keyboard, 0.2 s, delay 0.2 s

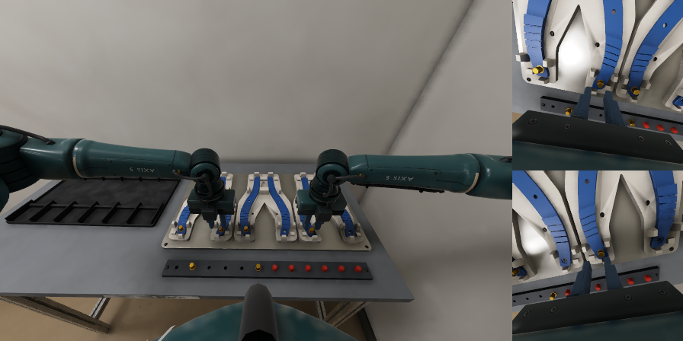R 160 426 290, 0 100 1, 100 0 -2, 23. L -111 426 293, -1 100 1, 100 1 -2, 23. Base. Camera 1362, 0 62 79, 100 0 0

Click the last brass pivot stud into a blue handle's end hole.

R> a34 f1 s21 L> a13 s21
